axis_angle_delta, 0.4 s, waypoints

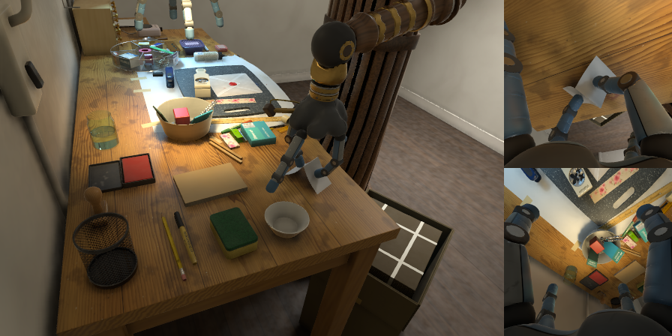R 583 73 277, 0 0 -100, 0 100 0, 195, tips 0 -110 179, 109 0 179, 0 109 179, -109 0 179. L 377 492 41, 0 0 -100, 42 -91 0, 32, tips 0 25 179, 142 0 161, 0 -27 179, -146 0 158. Camera 754 1012 489, -32 -74 -60, -93 36 5

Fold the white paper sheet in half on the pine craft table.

right rotation: 0.79 -0.61 -0.01 0.1
left position: 0.0 0.0 0.2; gripper: 1.2; thumb: 0.0 -1.0 -0.4; index: -0.2 0.0 0.1; middle: 0.0 1.3 -0.5; ring: 0.6 0.0 0.5
